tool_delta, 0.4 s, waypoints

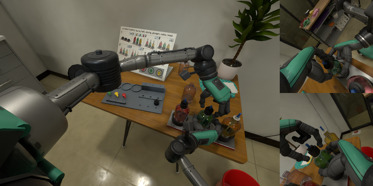R 255 467 294, 34 26 91, 94 0 -35, 54, tips 15 8 124, 24 77 125, 7 78 125, -10 42 56, -22 42 51. L 255 410 301, 3 100 0, -61 2 79, 40, tips 15 -19 125, 23 -74 125, 7 -74 125, -10 -40 66, -21 -39 59. Base. Head 27 39. Camera 1303, -4 71 71, 100 5 0

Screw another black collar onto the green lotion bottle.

R500500500500500500485t501514499i499493499m500493499r500500500l500500500 L502502500498498417499t500500500i500500500m500500500r500500500l500500500 B500500500
